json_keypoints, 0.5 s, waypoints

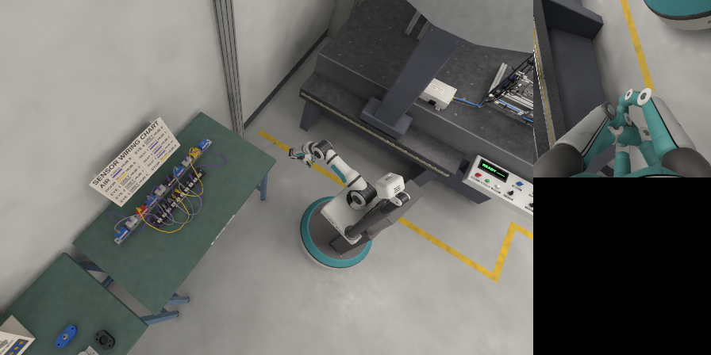R 522 -155 504, -40 -63 -67, 79 14 -60, 18, tips 0 23 110, 7 -4 142, -16 -18 82, -1 3 139, -23 -7 146. Base. Camera 39 832 2529, 28 -27 -92, -65 -76 3
{"arm": {"points": [570.0, -79.8, 583.9, 507.1, -157.5, 515.0, 537.1, -152.3, 492.2], "thumb": [0.0, 23.4, 109.6], "index": [7.4, -4.3, 141.9], "middle": [-15.7, -18.2, 81.7], "ring": [-1.0, 3.5, 138.9], "little": [-22.8, -7.1, 146.3]}, "base": [0.0, 0.0, 0.000]}

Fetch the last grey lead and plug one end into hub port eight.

{"arm": {"points": [570.2, -79.9, 584.0, 506.9, -157.7, 515.3, 537.6, -152.3, 492.0], "thumb": [0.0, 27.8, 100.2], "index": [2.2, 0.5, 138.0], "middle": [-12.6, -16.7, 93.2], "ring": [2.5, -1.7, 134.6]}, "base": [69.7, -38.0, 0.055]}
